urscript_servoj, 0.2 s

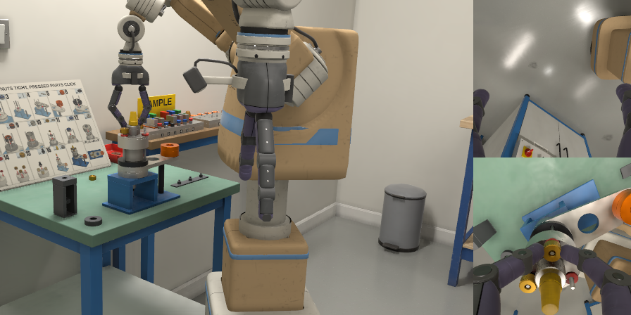R joints 130 21 -113 117 -66 29 -12, 333 -168 209, 0 0 -100, -95 -30 0, 14, tips 0 -16 145, 0 15 146. L joints 134 22 70 99 84 39 -130, 146 617 285, 0 0 -100, 0 -100 0, 126, tips 0 75 146, 0 -74 147. Torso joints 518. Base. Camera 257 1225 473, -14 -96 -24, -99 13 5
servoj([2.2749, 0.3680, -1.9649, 2.0472, -1.1562, 0.5028, -0.2123]) # right
rq_move(226) # right
set_thumb([0.000, -0.016, 0.145]) # right
set_index([0.000, 0.015, 0.146]) # right
servoj([2.3378, 0.3782, 1.2234, 1.7275, 1.4604, 0.6782, -2.2694]) # left
rq_move(0) # left
set_thumb([0.000, 0.075, 0.146]) # left
set_index([0.000, -0.074, 0.147]) # left
set_torso([0.518])
set_base([0.000, 0.000, 0.0000])

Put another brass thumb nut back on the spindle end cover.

servoj([2.2778, 0.3710, -1.9629, 2.0515, -1.1580, 0.5045, -0.2107]) # right
rq_move(224) # right
set_thumb([0.000, -0.018, 0.145]) # right
set_index([0.000, 0.017, 0.146]) # right
set_base([0.000, 0.000, -0.0003])
